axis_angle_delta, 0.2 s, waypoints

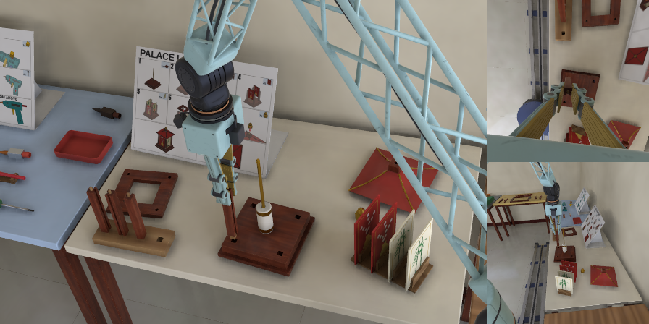R 665 -361 215, 0 0 -100, -6 -100 0, 19. Base. Camera 166 568 1318, 31 -65 -70, -94 -34 -10

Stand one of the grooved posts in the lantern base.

position: 0.1 -0.1 -1.3; rotation: -0.17 -0.27 0.95 0.4; gripper: 0.0
base: 0.0 0.0 0.0
